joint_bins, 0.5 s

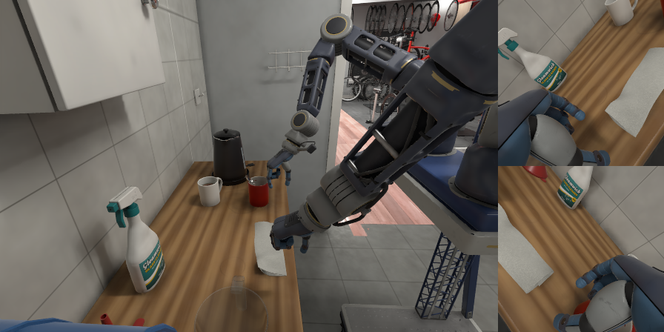R joints 45 57 44 128 22 -23 -57, 639 -122 128, -8 15 -99, 98 21 -4, 27, tips 13 13 104, 13 67 106, 6 37 62, -8 34 55. L joints 52 54 40 130 5 -19 -46, 625 178 134, -5 -15 -99, -98 21 2, 31, tips 12 -9 104, 13 -70 105, 6 -37 62, -8 -33 56. Torso joints 738. Camera 661 604 531, 9 -90 -42, -100 -8 -5

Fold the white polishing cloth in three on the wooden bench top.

173 124 135 150 99 130 124 101 128 126 128 128 129 128 128 128 128 128 128 128 130 127 129 130 129 128 127 101 128 128 128 128 128 128 128 128 128 128 128 128 127
